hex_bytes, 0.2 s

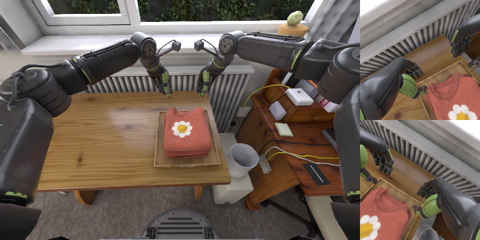R 93 381 497, -22 91 -36, -15 34 93, 32, tips 15 23 125, 21 70 125, 4 71 125, -12 71 122, -28 73 109. L -49 385 494, 26 90 -34, -1 -35 -94, 32, tips 15 -23 124, 21 -70 125, 4 -71 125, -13 -71 122, -27 -73 109. Base. Head 0 49. Camera 514, 0 75 66, 100 0 0

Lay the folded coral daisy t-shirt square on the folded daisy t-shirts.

8008017FA800800800A258017DD80180081F7FF8008207FB80182E8018008258007FB804800800800800A90800800800800800800800800800800800800800800800800800800800800
